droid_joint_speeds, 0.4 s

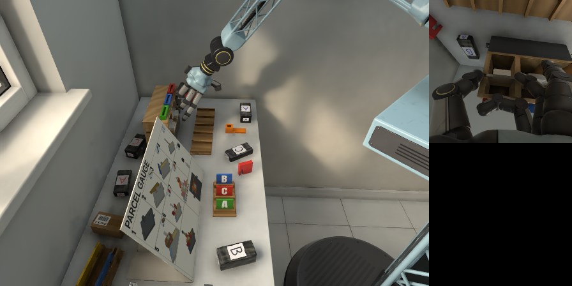R joints 8 67 27 88 -62 0 -80, 897 243 158, 44 41 -80, -74 67 -7, 67, tips 0 -49 176, 30 91 178, 0 40 177, -30 -25 119. Torso joints 730. Base. Camera 18 814 840, 57 -48 -67, -65 -76 0

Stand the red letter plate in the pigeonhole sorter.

[0.00, 0.00, 0.00, 0.00, 0.00, 0.00, 0.00, 0.65, 0.000, 0.009, -0.001, 0.000, 0.000, 0.000, 0.000, -0.003, 0.002, 0.000, 0.000, 0.000, 0.000, 0.000, 0.000, 0.000]
